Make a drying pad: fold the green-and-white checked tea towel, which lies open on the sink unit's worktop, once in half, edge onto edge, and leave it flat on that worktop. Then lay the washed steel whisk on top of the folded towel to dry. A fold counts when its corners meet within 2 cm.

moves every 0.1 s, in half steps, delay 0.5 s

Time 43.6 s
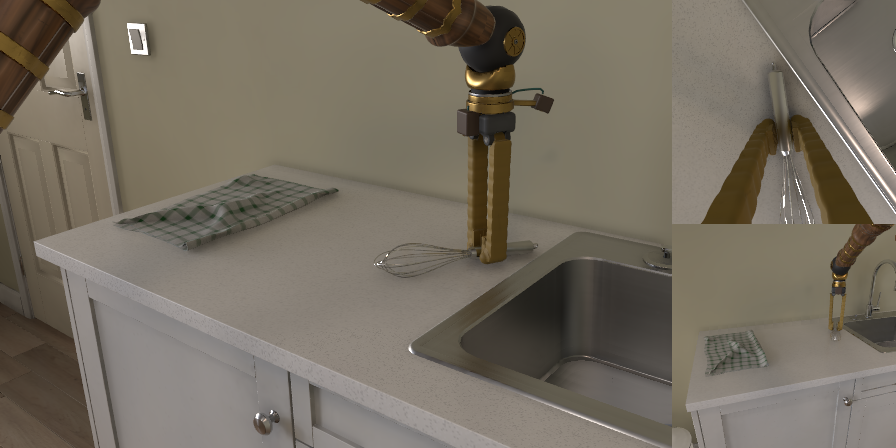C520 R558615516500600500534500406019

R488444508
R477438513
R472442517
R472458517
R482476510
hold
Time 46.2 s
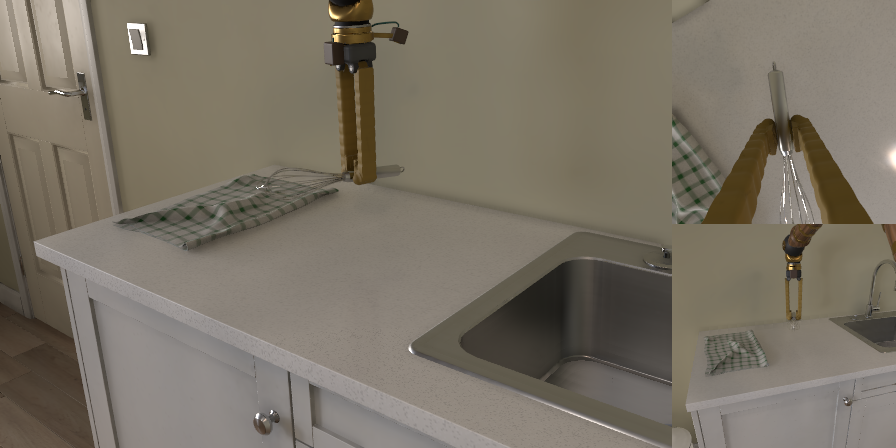C520 R505592557501600499551499414019

R425508560501492501500
R426512559503492503500
R428518557503492503500
R431528555501492501500
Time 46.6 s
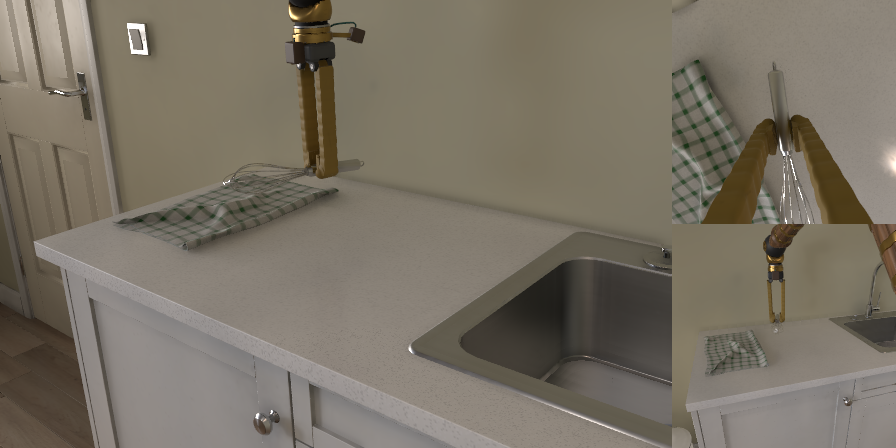C520 R488593570501600499556499417019

R444546542
R462562529501498501500
R481560515
R494550505
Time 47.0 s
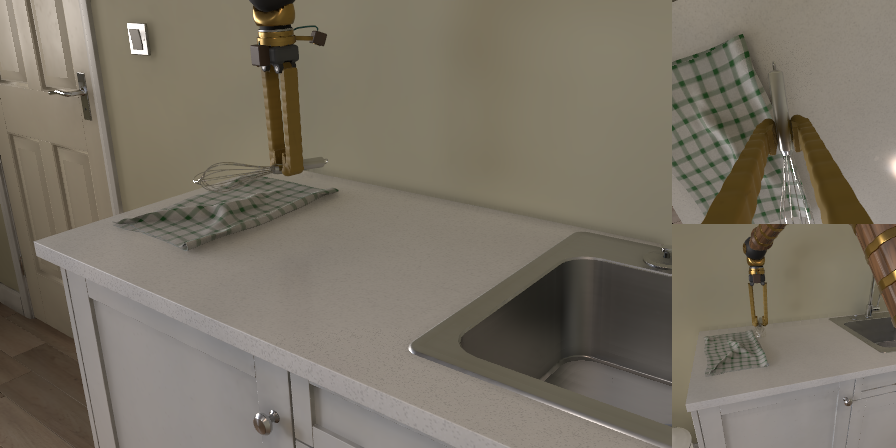C520 R472595583501600500561499421019

R500536500
R501524499500500500521
R500510500
hold
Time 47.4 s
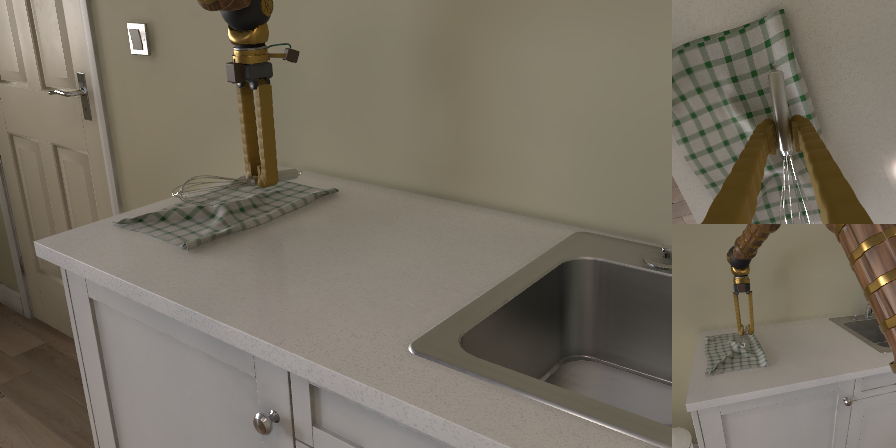C520 R461606591500600500564499423019

hold
hold
hold
hold
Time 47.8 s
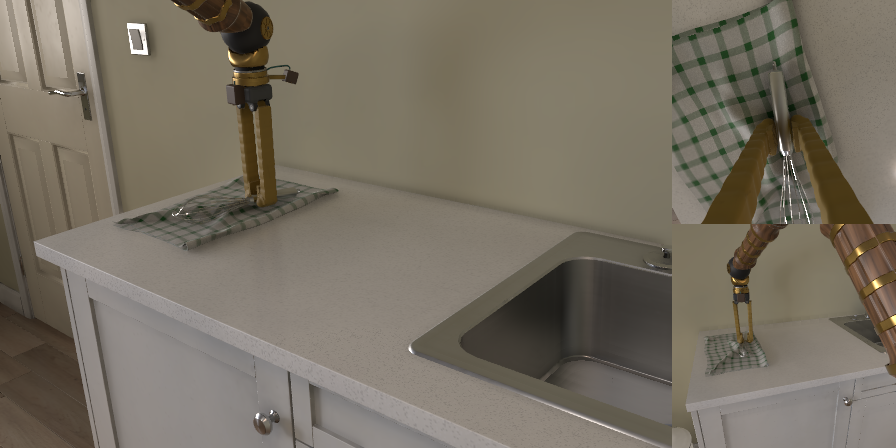C520 R461614591500600500564500423019

hold
hold
hold
R500480500500500500510
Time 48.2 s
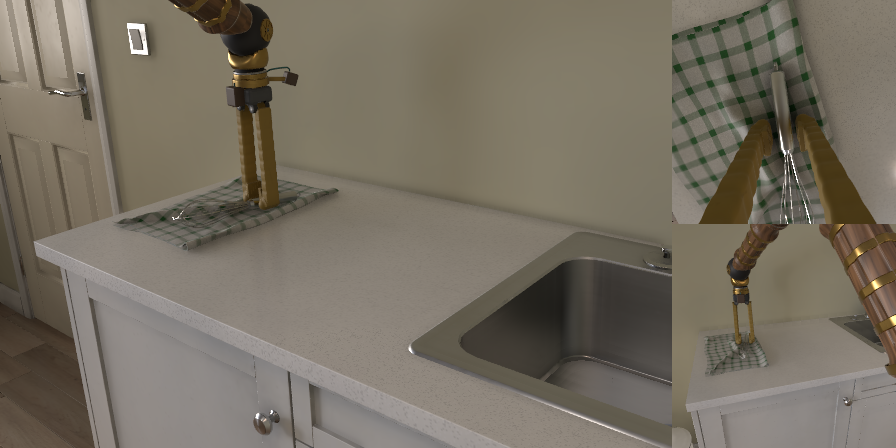C520 R461614591500600500564500423040

R500458500
R500440497
R500432497
R497422494
R496418490
R495420480
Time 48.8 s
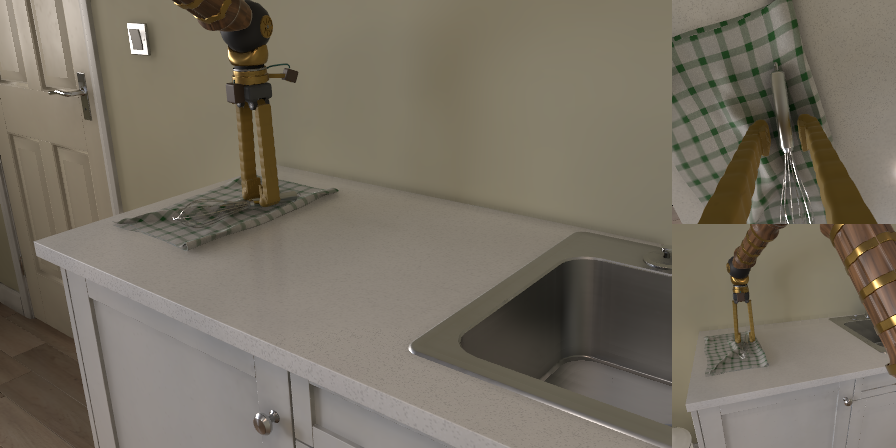C520 R461609591500600500564500423040

R494424473
R492426470
R490434468
R492446470
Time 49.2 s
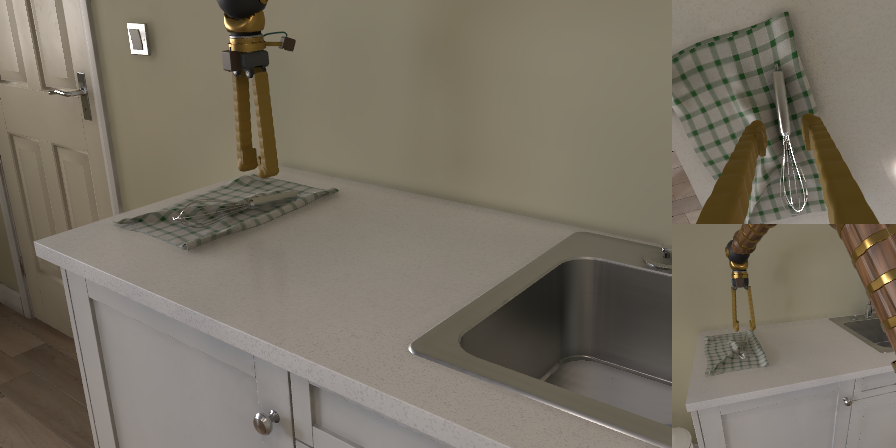C520 R460593590500600500564500423050

R496460477
R496476487
hold
hold
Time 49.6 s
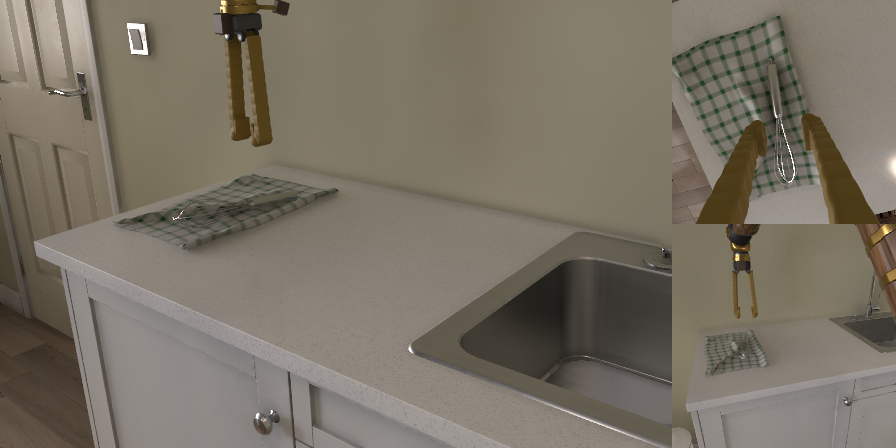C520 R459577584500600500564500423050

hold
hold
hold
hold
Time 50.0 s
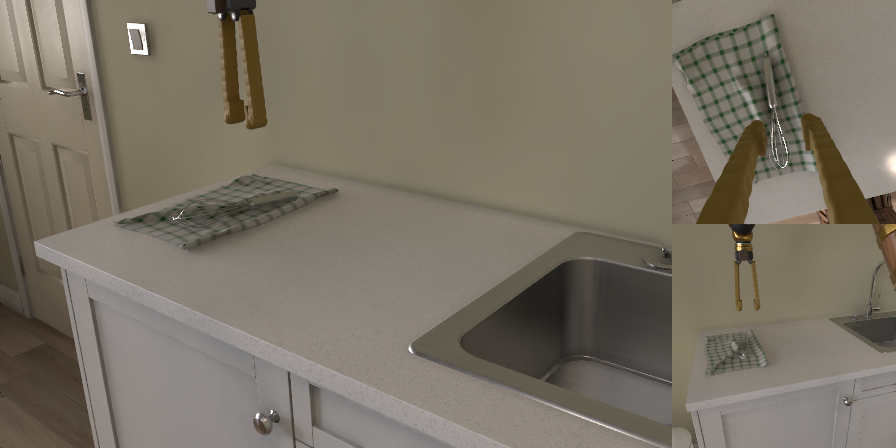C520 R458571580500600500564500423050

hold
hold
hold
hold
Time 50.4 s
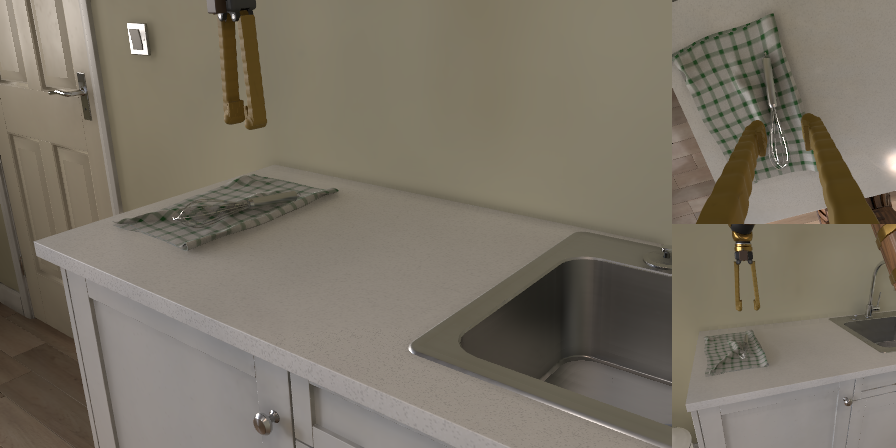C520 R458571580500600500564500423050

hold
hold
hold
hold
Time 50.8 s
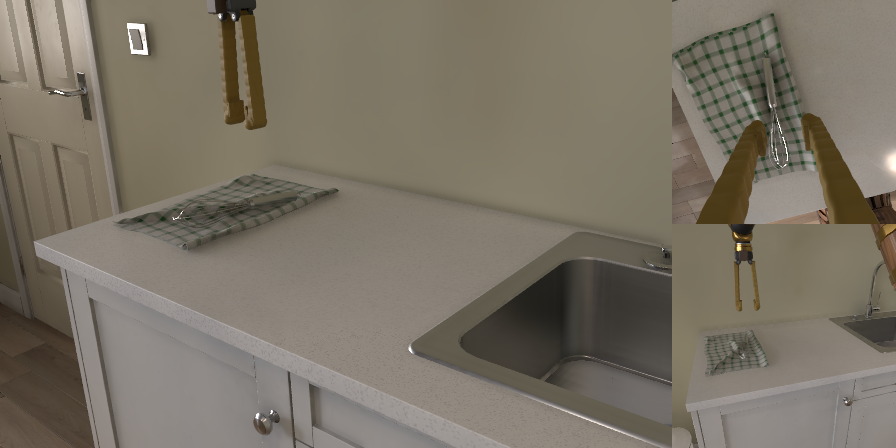C520 R458571580500600500564500423050

done
